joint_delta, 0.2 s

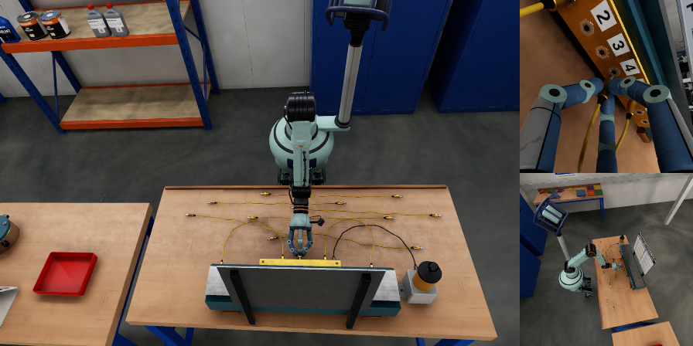R joints 1 36 124 2 -54 59, 605 -17 63, 92 -4 -40, 16 -87 46, 9, tips 0 -13 146, 9 5 144, -12 8 147. Torso joints 280. Base. Camera 1204 -18 1310, -62 -11 -78, -6 99 -10

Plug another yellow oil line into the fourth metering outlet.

R498507492511493500491t500503499i498500499m504496498 B500500500
